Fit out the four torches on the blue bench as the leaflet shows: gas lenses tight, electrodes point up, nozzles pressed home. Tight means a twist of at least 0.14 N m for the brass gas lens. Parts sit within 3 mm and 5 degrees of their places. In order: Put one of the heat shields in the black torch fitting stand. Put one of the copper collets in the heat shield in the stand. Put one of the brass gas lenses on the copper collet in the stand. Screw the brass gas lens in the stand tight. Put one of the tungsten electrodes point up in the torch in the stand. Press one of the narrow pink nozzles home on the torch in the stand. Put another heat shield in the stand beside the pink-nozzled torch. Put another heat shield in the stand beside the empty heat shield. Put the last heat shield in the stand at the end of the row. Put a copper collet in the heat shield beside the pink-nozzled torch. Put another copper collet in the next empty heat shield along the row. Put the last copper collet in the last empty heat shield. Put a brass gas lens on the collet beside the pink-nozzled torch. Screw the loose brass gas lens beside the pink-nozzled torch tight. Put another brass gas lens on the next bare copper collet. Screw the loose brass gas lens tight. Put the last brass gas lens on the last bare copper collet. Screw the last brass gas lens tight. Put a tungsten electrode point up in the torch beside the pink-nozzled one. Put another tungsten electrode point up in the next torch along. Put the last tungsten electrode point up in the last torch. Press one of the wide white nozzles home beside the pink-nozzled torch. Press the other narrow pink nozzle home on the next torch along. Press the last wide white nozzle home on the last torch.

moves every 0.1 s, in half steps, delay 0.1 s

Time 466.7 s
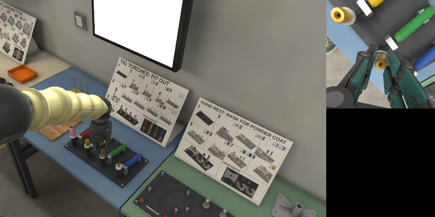C540 R459728443500600501600500504023e430598351

hold
hold
hold
hold
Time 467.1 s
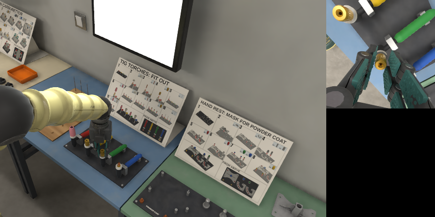C540 R459728443500600501600499505023e430599350

hold
R498498501500500500477
hold
hold
hold
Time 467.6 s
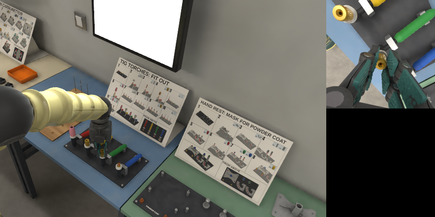C540 R459728443500600501600499505015e430599350

hold
hold
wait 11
R500500500500506500500
R500500500500530500500
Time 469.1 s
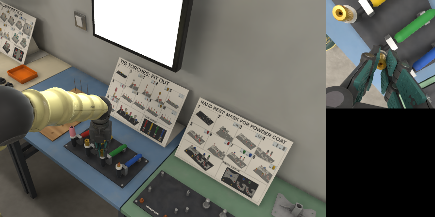C540 R459728443500600501600500505014e430599350

R500500500500554500500
R498500501500564500500
R498500501500566500500
R498500501500566500500
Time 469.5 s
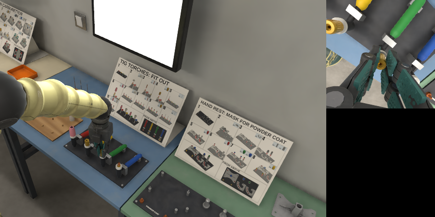C540 R459728443500600501596500471014e425593357

R498500501500564500500
R498500501500562500500
R499500503501564502500
R499500503501566502500
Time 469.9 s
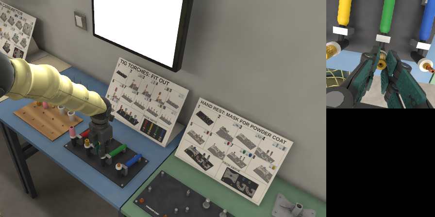C540 R459728443501600501571500429013e416586368

R499498503500566500500
R499498503500568500500
R499498503500570500500
R499498503500568500500
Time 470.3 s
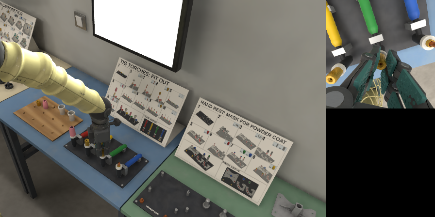C540 R459728443500600501526501404013e408581380

R498498501500570500500
R498498501500572500500
R498498501500574500500
R498498501500574500500
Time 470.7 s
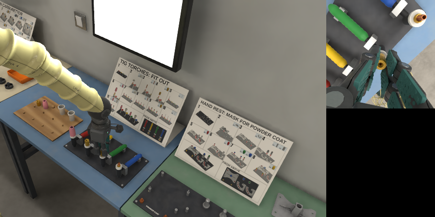C540 R459728443501600501473501404013e399578393

R498498501500572500500
R498498501501572502500
R498498501501572502500
R498498501500570500500
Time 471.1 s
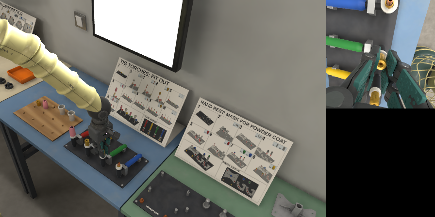C540 R459728443501600501426501433013e391577406

R498498501500570500500
R498498501500572500500
R498498501500560500500
R498498501500532500500
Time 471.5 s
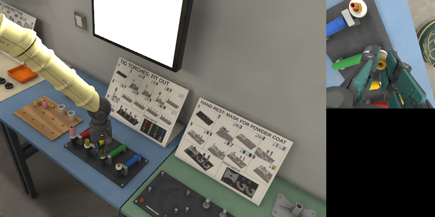C540 R459728443501600501402501482013e383579419

hold
hold
hold
hold
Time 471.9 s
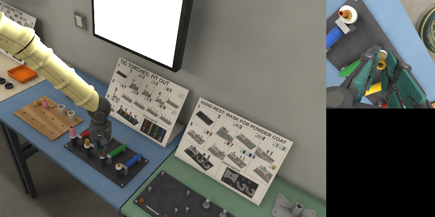C540 R459728443501600501400501496013e381580422

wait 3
R498500501500500500515
R498500501500500500509
hold
R500498500
hold
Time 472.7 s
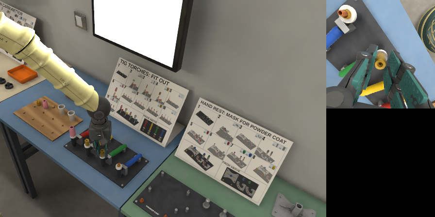C540 R459728443501600501400501496023e381580422

hold
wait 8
R500500500500486500500
R500500500500462500500
R499500498500446500500
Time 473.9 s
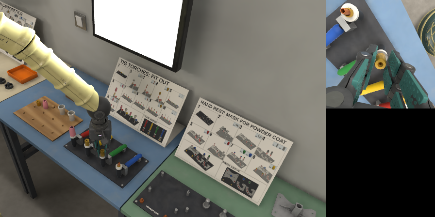C540 R459728443501600501401501487023e382579421

R499500498499440498500
R500500500499438498500
R501498502500440500500
R501498502500440500500
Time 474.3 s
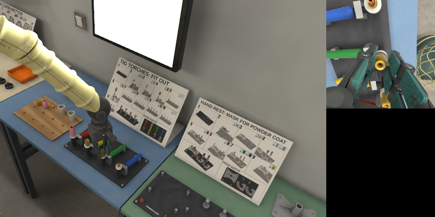C540 R459728443501600501417502445023e387578412

R500500500500440500500
R498500501500440500500
R498498501499454498500
R498498501499478498500
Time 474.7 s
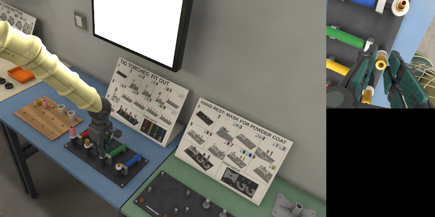C540 R459728443501600502449502414023e393577402

hold
R498500501
hold
hold
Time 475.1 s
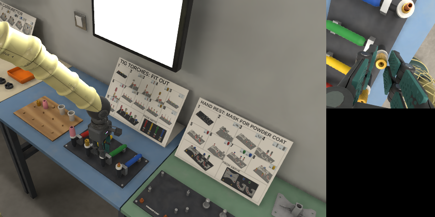C540 R459728443501600501454502411023e394577400

hold
hold
R498500501500500500477
hold
hold
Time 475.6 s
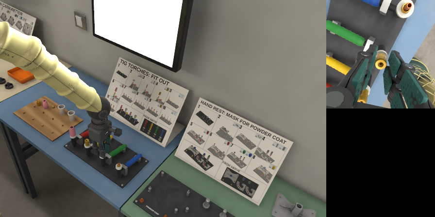C540 R459728443501600501454502411019e394577400

hold
hold
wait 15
R500498500500504500500
R500498500500514500500
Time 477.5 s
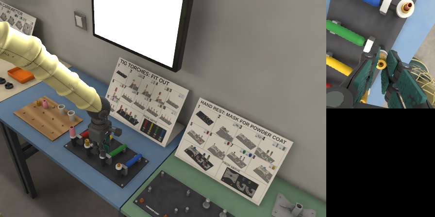C540 R459728443501600501454502411014e394577400

R500498500500520500500
R498498501500520500500
R498498501500514500500
R500500500500492500500
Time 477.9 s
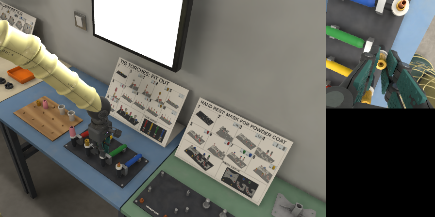C540 R459728443501600501444502417014e392577403

hold
hold
hold
hold
